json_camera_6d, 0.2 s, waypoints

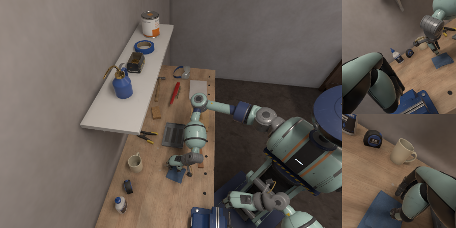R 23 328 1123, 0 65 76, -93 -29 24, 29, tips 15 25 124, 21 68 125, 4 68 125, -12 69 122. L 255 389 834, -22 59 77, 96 27 7, 0, tips 21 -44 80, 18 -46 124, 6 -43 75, -10 -40 66. Camera 1144, 0 -64 -76
{"right": {"position": [0.023, 0.328, 1.123], "rotation": [-0.375, 0.707, -0.599, -0.927, -0.288, 0.241], "gripper": 0.029, "thumb": [0.015, 0.025, 0.124], "index": [0.021, 0.068, 0.125], "middle": [0.004, 0.068, 0.125], "ring": [-0.012, 0.069, 0.122]}, "left": {"position": [0.255, 0.389, 0.834], "rotation": [0.166, -0.759, 0.629, 0.961, 0.267, 0.069], "gripper": 0.000, "thumb": [0.021, -0.044, 0.080], "index": [0.018, -0.046, 0.124], "middle": [0.006, -0.043, 0.075], "ring": [-0.010, -0.040, 0.066]}}

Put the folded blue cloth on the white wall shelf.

{"right": {"position": [0.016, 0.341, 1.149], "rotation": [-0.375, 0.705, -0.601, -0.927, -0.293, 0.235], "gripper": 0.029, "thumb": [0.015, 0.025, 0.124], "index": [0.021, 0.069, 0.125], "middle": [0.004, 0.068, 0.126], "ring": [-0.012, 0.069, 0.122]}, "left": {"position": [0.255, 0.389, 0.834], "rotation": [0.166, -0.759, 0.630, 0.961, 0.267, 0.068], "gripper": 0.000, "thumb": [0.021, -0.044, 0.080], "index": [0.017, -0.047, 0.125], "middle": [0.006, -0.043, 0.074], "ring": [-0.010, -0.040, 0.066]}}
